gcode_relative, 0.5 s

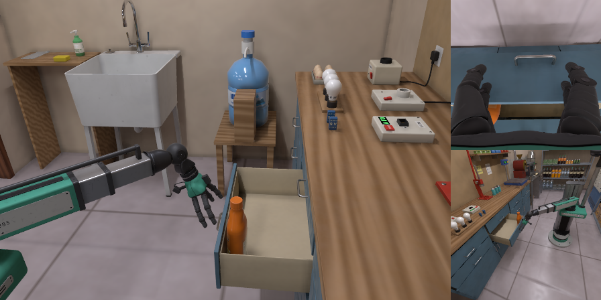R 506 -591 632, 0 -45 -90, 100 0 0, 126, tips 18 -74 146, 18 74 147, -18 74 147, -18 -74 147. Camera -514 -800 1421, 87 13 -47, 13 -99 -3

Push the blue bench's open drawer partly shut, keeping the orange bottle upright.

G91 G1 X1.4 Y-41.6 Z-1.2 A0.9 B-0.1 C0.2 S126.1
